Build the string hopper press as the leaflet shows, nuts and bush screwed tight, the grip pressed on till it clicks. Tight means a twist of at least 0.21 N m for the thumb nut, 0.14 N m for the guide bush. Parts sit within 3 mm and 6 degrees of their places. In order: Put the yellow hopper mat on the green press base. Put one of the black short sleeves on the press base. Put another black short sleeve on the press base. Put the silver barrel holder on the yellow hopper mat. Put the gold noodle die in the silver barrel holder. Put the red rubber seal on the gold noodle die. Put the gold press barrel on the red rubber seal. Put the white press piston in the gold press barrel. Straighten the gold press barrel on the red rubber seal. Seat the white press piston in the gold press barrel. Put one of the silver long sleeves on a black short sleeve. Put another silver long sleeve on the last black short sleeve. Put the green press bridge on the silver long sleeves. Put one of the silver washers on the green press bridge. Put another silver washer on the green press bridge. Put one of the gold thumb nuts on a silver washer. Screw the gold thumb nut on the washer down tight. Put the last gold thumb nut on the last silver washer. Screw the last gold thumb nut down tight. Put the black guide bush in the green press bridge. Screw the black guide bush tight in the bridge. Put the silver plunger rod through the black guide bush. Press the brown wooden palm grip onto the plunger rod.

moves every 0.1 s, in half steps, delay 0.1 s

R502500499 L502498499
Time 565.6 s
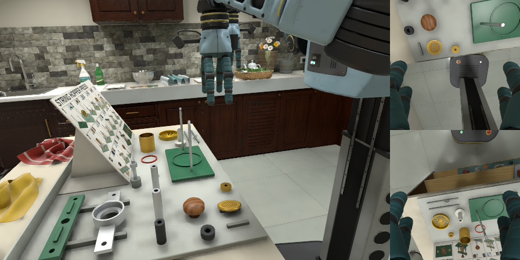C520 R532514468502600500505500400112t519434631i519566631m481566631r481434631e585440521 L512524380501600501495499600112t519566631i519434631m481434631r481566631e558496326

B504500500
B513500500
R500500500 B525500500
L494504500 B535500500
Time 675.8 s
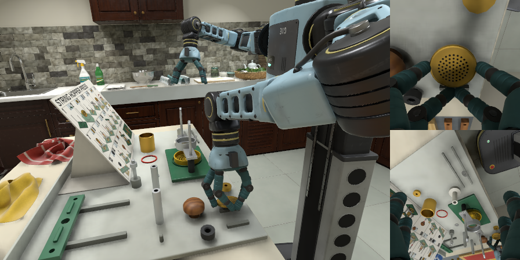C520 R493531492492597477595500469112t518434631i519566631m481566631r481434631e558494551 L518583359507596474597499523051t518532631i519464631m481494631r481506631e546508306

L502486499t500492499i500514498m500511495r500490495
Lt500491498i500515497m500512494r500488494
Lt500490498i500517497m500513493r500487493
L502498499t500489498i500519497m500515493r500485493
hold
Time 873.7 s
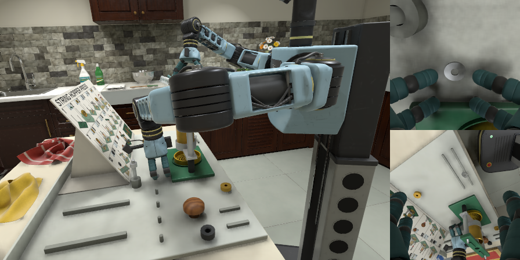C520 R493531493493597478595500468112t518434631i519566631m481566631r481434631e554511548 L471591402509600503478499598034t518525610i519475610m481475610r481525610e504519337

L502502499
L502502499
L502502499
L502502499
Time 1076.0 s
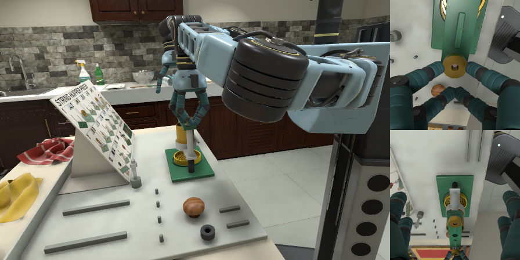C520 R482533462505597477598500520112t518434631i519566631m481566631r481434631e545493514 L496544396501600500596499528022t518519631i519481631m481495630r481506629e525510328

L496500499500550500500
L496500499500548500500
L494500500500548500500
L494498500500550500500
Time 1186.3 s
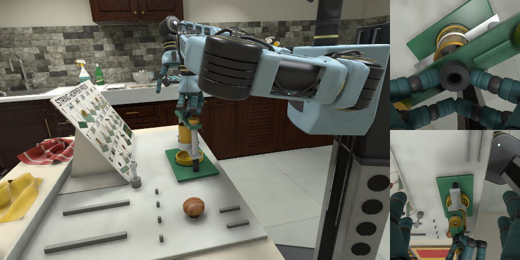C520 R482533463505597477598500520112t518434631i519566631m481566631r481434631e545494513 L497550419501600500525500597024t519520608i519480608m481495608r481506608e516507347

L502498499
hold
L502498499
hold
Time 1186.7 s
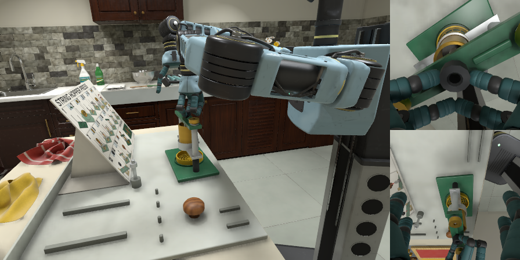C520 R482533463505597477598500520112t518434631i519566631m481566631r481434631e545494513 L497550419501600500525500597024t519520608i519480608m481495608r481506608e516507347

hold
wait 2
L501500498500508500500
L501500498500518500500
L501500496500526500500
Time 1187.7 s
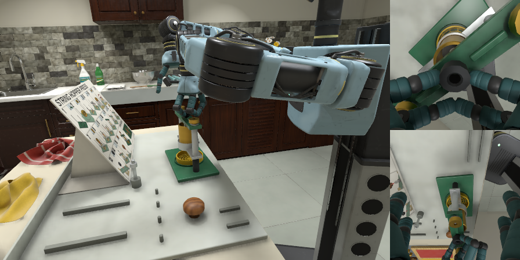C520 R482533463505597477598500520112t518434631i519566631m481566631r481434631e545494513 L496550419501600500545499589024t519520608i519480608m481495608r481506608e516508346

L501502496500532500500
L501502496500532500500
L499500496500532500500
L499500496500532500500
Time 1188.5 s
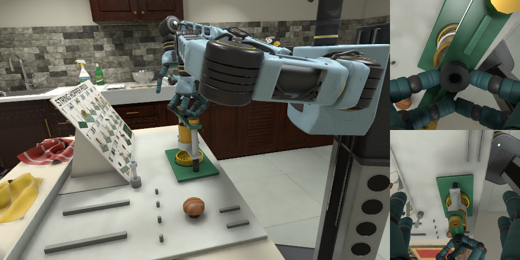C520 R482533463505597477598500520112t518434631i519566631m481566631r481434631e545494513 L495551417501600500571500570024t519520608i519480608m481495608r481506608e516509345

L502500499
hold
hold
hold
hold
L504498499
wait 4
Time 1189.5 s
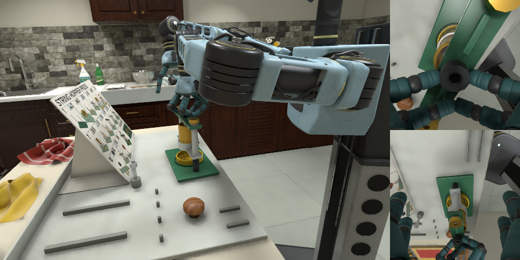C520 R482533463505597477598500520112t518434631i519566631m481566631r481434631e545494513 L495550417501600500572500569024t519520609i519479608m481495608r481506608e516509345

hold
Lt500496499i500508495
hold
hold
L502498499
L502496499
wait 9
Lt500498499i500504498m500503498r500497498
Lt500500499i500501500m500499500r500499500
Lt500502500i500498500m500498500r500502500
Lt500504500i500496500m500496500r500504500
Lt500507504i500493504m500485500r500516500
L502498501t500509506i500490507m500482503r500519503
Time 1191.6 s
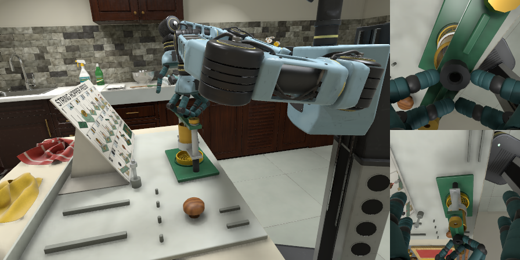C520 R482533463505597477598500520112t518434631i519566631m481566631r481434631e545494514 L495550417501600500572500569031t519523609i519477609m481491608r481509608e516509345

Lt500503502i500496503m500484503
Lt500499499i500500499
L504498501500490500500i500503497m500494501
L505496503500474500500
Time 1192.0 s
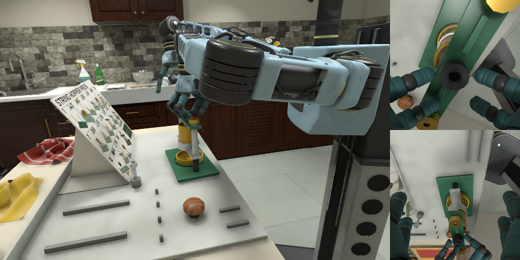C520 R482533463505597477598500520112t518434631i519566631m481566631r481434631e545494513 L495550418501600500571500570039t519527612i519472612m481474611r481526611e516509345

L505492505500452500500
L507490509500428500500m500499501
L508490512500412500500
L509494516500402500500
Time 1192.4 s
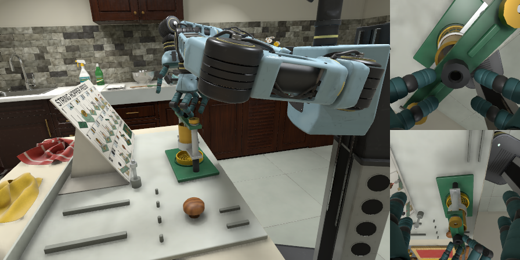C520 R482533462505597477598500520112t518434631i519566631m481566631r481434631e545494513 L496549418501600500548500588037t519527612i519473611m481473611r481526611e516508346

L507496517501400502500
L502498516501398502500
L500500516501398502500
L498500515502398499500e498486515
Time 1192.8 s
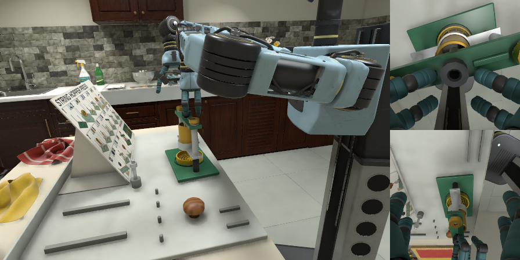C520 R482533463505597477598500520112t518434631i519566631m481566631r481434631e545494513 L497548421500600500492500600037t519527612i519473611m481473612r481527611e516506348

L496498514502398499500
L493498512500398500500
L491500513500398500500
L491500511501398502500
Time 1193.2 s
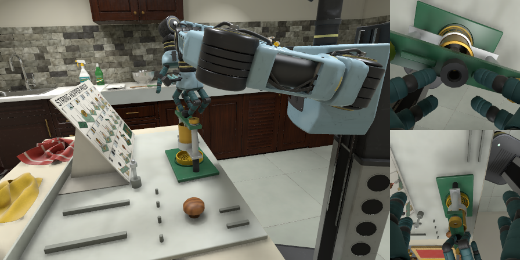C520 R482533463505597477598500520112t518434631i519566631m481566631r481434631e545493514 L495548424500600501431500572037t519527612i519473611m481473612r481527611e515504351

L490498509501400502500
L487498506501400502500
L487498504500398500500
L486500502500398500500
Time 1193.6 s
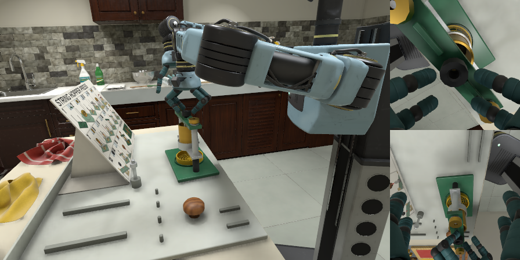C520 R482533463505597477598500520112t518434631i519566631m481566631r481434631e545493514 L494548425499600501404499529037t519527612i519473611m481473612r481527611e515503353

L485500498500398500500
L486500496500398500500e503486503
L486498494501398502500
L489498491501400502500
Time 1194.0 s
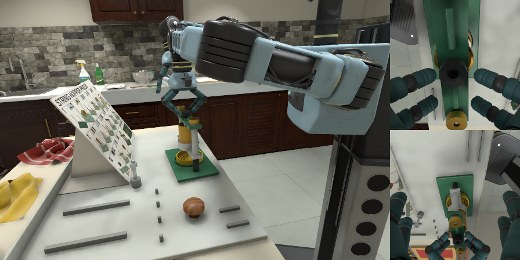C520 R482533463505597477598500520112t518434631i519566631m481566631r481434631e545493514 L491548425499600500405499469037t519527612i519473611m481473612r481527611e516501353

L489498491501400502500
L490498486500398500500
L492498486500404500500
L496498487500414500500
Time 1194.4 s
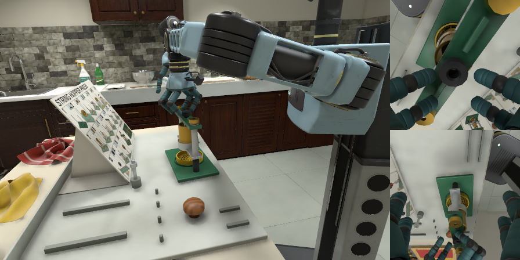C520 R482533463505597477598500520112t518434631i519566631m481566631r481434631e545493514 L489548423499600499444499417037t519527612i519473611m481473612r481527611e517499352

L499498488500430500500
L500500492500446500500
L501500496500466500500
L501500498500482500500
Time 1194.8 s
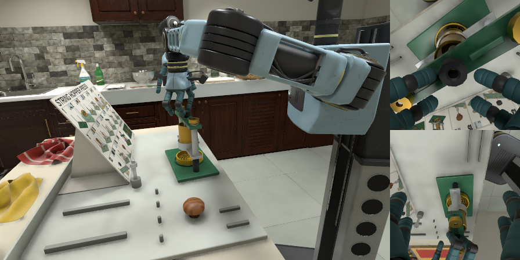C520 R482533463505597477598500520112t518434631i519566631m481566631r481434631e545493514 L488548422499600499474499403037t519527612i519473611m481473612r481527611e517498351

hold
hold
hold
L504502499m500501500
L504506501t500498499i500504499m500504499r500497499
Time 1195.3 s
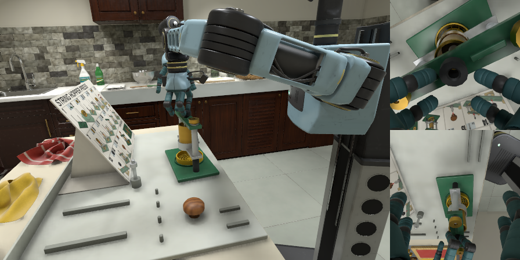C520 R482533463505597477598500520112t518434631i519566631m481566631r481434631e545493514 L488548422499600499479499402037t519527612i519473611m481473612r481527611e517498351

L502508501t500498498i500501498m500502498r500499498
Lt500499499i500502499m500502499r500498499
L502504499t500500499i500500499m500500499r500500499
hold
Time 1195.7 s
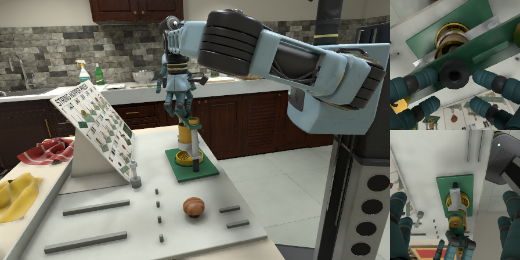C520 R482533463505597477598500520112t518434631i519566631m481566631r481434631e545493514 L488549422499600499479499402034t519525610i519475610m481475610r481525610e517499351

Lt500496499i500503499m500502499r500497499
L502498499i500504499m500503499r500496499
Lt500496499i500505499r500495499
Lt500495500i500501500m500506500r500495500
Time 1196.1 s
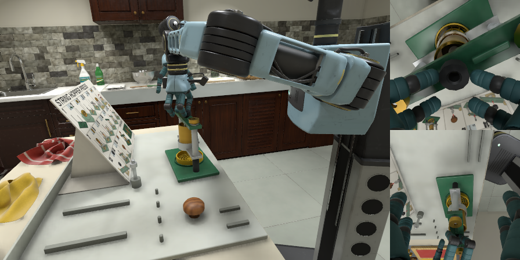C520 R482533463505597477598500520112t518434631i519566631m481566631r481434631e545493514 L488550422499600499479499402029t519522609i519477609m481477610r481522609e517499351

Lt500497500m500505500r500495500
Lt500501500i500499500m500505500r500495500
Lt500501499m500505499r500495500
Lm500505499r500495500
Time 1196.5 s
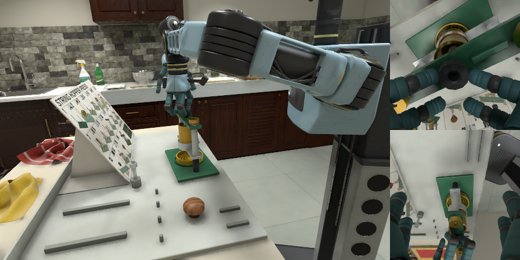C520 R482533462505597477598500520112t518434631i519566631m481566631r481434631e545493514 L488550422499600499479499402029t519521609i519476610m481483609r481516609e517499351

Lm500505500r500495500
Lm500505500r500495500
Lm500505500r500495500
Lm500505500r500495500
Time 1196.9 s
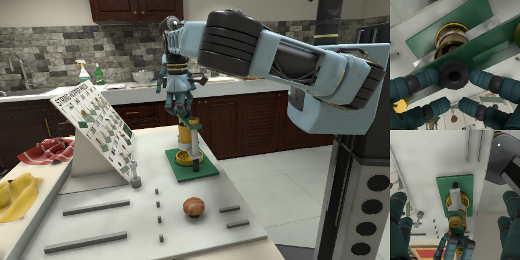C520 R482533463505597477598500520112t518434631i519566631m481566631r481434631e545493514 L488550422499600499479499402029t519521609i519477610m481489609r481510609e517499351

Lm500505500r500495500
Lm500505500r500495500
Li500501499m500501500r500500499
Lt500498499i500504498m500501498r500499498
Lt500496498i500507496m500504496r500496496
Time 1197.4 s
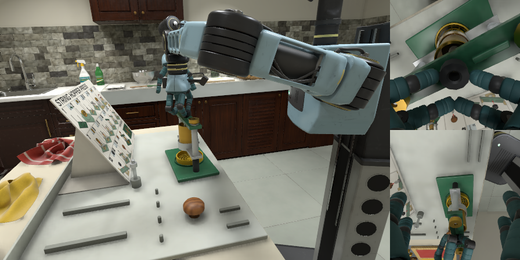C520 R482533463505597477598500520112t518434631i519566631m481566631r481434631e545493514 L488550422499600499479499402028t519521609i519477609m481493609r481507609e517499351

hold
Lt500498499i500505498m500503498r500497498
Lt500497499m500503498r500497498
hold
Li500505498
Lm500504498r500496498
Li500506497
L502498499500502500500t500496498
L502498501500516500500
L504498505500532500500m500504497
L506500507500544500500i500507497r500496497
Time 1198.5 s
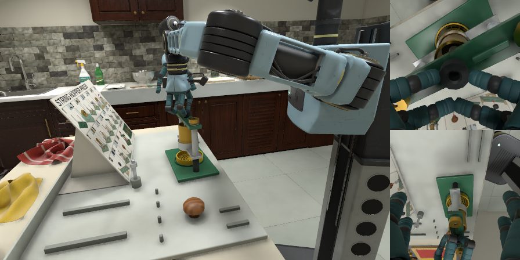C520 R482533463505597477598500520112t518434631i519566631m481566631r481434631e545493514 L488550422499600499477499403025t519520609i519478609m481494608r481506608e517499351

L507500509500548500500
L507500509500550500500
L506500507500550500500m500505497r500495497
L508500506500548500500t500496498
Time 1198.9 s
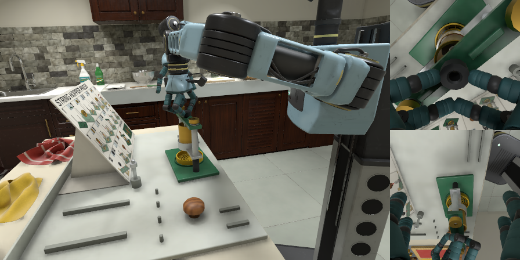C520 R482533463505597477598500520112t518434631i519566631m481566631r481434631e545493514 L489550423499600499452499412025t519520609i519479609m481494608r481506608e516500352

L507498504500548500500
L507498504500548500500
L507500504500550500500
L507500504501550502500
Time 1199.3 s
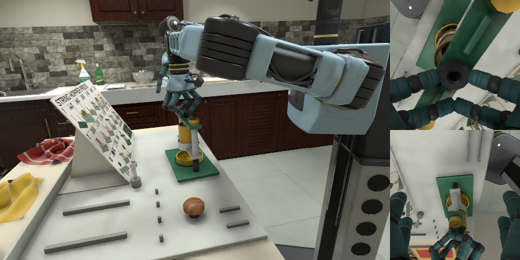C520 R482533463505597477598500520112t518434631i519566631m481566631r481434631e545493514 L489550424499600499429499430025t519520609i519479609m481494608r481505608e516500353

L507500504500548500500
L509498504500548500500
L509498504500548500500
L509498502502550499500
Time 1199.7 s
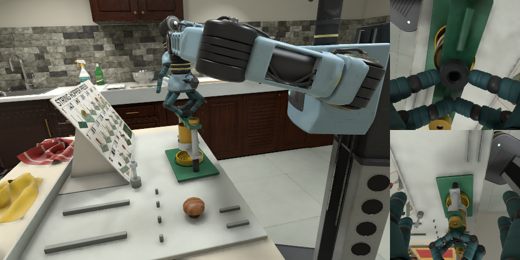C520 R482533463505597477598500520112t518434631i519566631m481566631r481434631e545493514 L490550425499600500412499453025t519520609i519479609m481494608r481505608e516501353

L509498502502550499500e500500500
L511500501500550500500
L510500499500548500500
L510500499500548500500
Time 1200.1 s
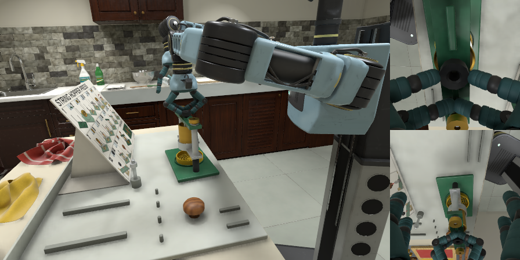C520 R482533463505597477598500520112t518434631i519566631m481566631r481434631e545493514 L492550425499600501402499480025t519520609i519479609m481494608r481505608e516502353

L510500499500548500500
L510500499500550500500
L510500499500550500500
L510500499500550500500
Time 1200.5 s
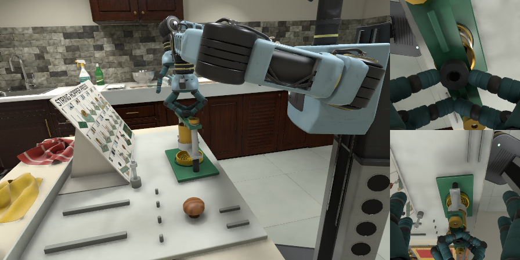C520 R482533463505597477598500520112t518434631i519566631m481566631r481434631e545493514 L493550425499600501400499508025t519520608i519479609m481494608r481505608e515502353

L510500497500548500500
L510500497500548500500
L509500495500548500500
L509500495500550500500
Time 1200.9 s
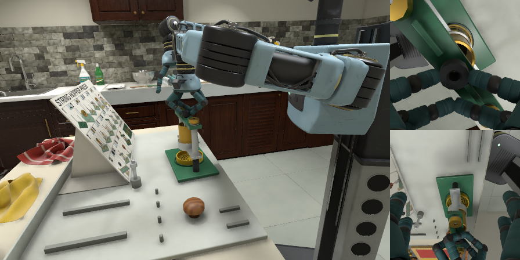C520 R482533463505597477598500520112t518434631i519566631m481566631r481434631e545493514 L494550425499600501407499537025t519520608i519479609m481494608r481505608e515503353

L507500496500550500500
L507498496500550500500
L507498494500548500500
L507500494500548500500
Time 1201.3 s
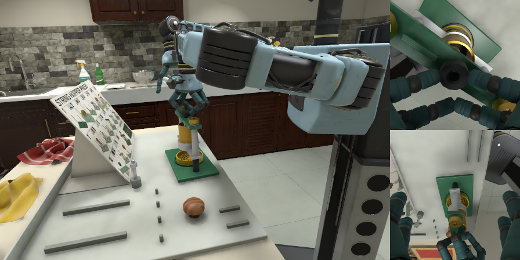C520 R482533463505597477598500520112t518434631i519566631m481566631r481434631e545493514 L495550424499600501424499565025t519520608i519478609m481494608r481505608e515504352

L507500494500548500500
L507500494500550500500
L506500492500550500500
L504500493500550500500
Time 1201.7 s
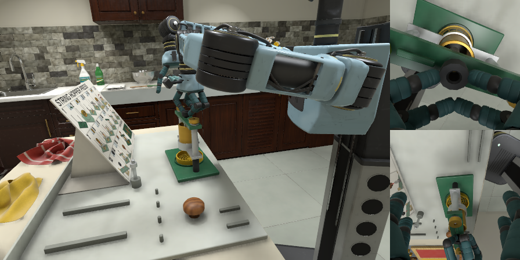C520 R482533463505597477598500520112t518434631i519566631m481566631r481434631e545493514 L496550423500600501445499584025t519519608i519478609m481494608r481505608e515505350

L504498493500548500500
L504498493500548500500
L504498493500546500500
L503498495499534498500
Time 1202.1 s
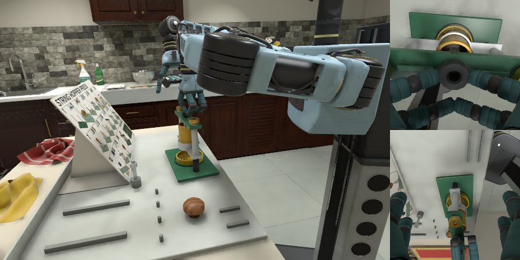C520 R482533463505597477598500520112t518434631i519566631m481566631r481434631e545493514 L497550422500600501468499595025t519520608i519478609m481494608r481505608e515506349

hold
L502498499
hold
hold
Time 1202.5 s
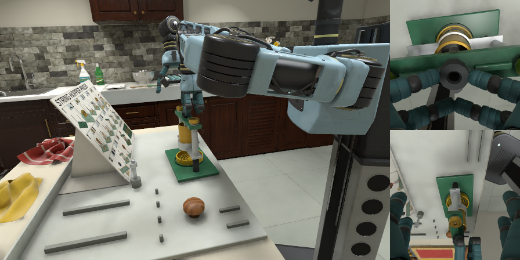C520 R482533462505597477598500520112t518434631i519566631m481566631r481434631e545493514 L497550421501600500482500598025t519520608i519478609m481494608r481505608e516507349

L503498497500516500500
L505498495501532502500
L504498493500544500500
L504498493500548500500t500498499i500505497m500503498r500497498e503498495
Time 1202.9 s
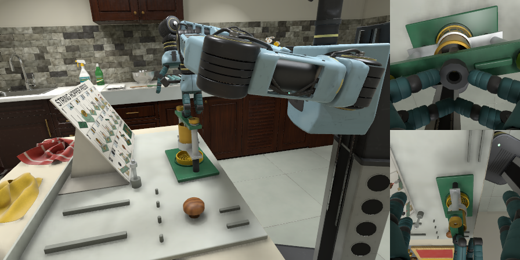C520 R482533463505597477598500520112t518434631i519566631m481566631r481434631e545493514 L497550421500600501493499600025t519520608i519478609m481494608r481505608e516507348

L502498493500550500500t500499500i500504498m500501499r500499499
L502498493500550500500
L500498494500550500500m500502499
L500498494500548500500t500498499r500498499
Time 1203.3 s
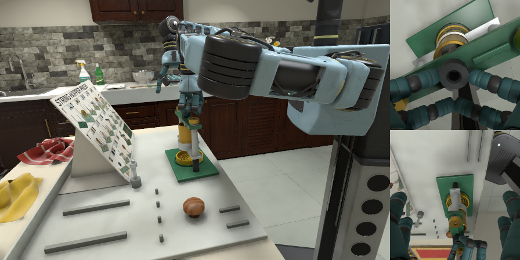C520 R482533462505597477598500520112t518434631i519566631m481566631r481434631e545494513 L497550420501600501522499598026t519520609i519478610m481493608r481506608e516507347

L500498494500548500500i500505497m500503498r500497498
L500498494500548500500t500497499i500506497m500504498r500496498
L500498494500550500500t500497498i500507496m500504497r500496497
L498498494498550501500t500496498m500505497r500495497
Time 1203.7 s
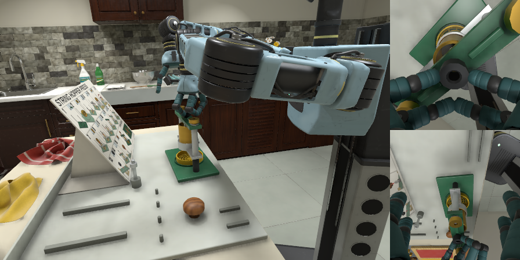C520 R482533462505597477598500520112t518434631i519566631m481566631r481434631e545494513 L496550419501600500548499588025t519520609i519478610m481493608r481506608e516508346

L498498494498550501500t500498499i500505497m500503498r500497498
L498498494500548500500i500506497
L498498494500548500500t500499500i500504498m500502499r500498499
L496500495500550500500t500498499i500505497m500502498
